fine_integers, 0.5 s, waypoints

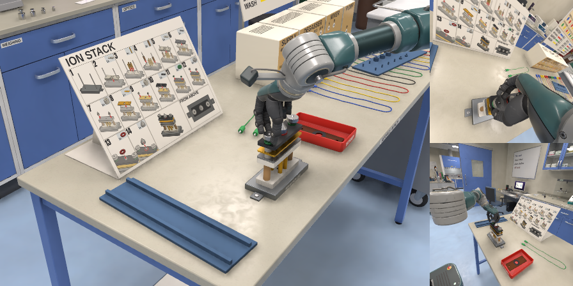R 456 -323 146, 0 1 -100, 69 -72 -1, 31, tips 15 24 125, 24 70 125, 6 70 126, -10 40 66, -21 39 60. Base. Camera 167 528 636, 38 -78 -50, -90 -44 0
45598,-32349,14587,-29074,-11679,2,3063,1501,2396,12460,2375,6951,12523,617,6966,12575,-966,4040,6616,-2135,3878,5984,0,0,0

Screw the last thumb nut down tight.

45626,-32395,14650,-21047,-23405,-104,3104,1487,2409,12459,2307,7027,12528,619,6985,12581,-971,4043,6530,-2116,3873,5990,-4,4,-2
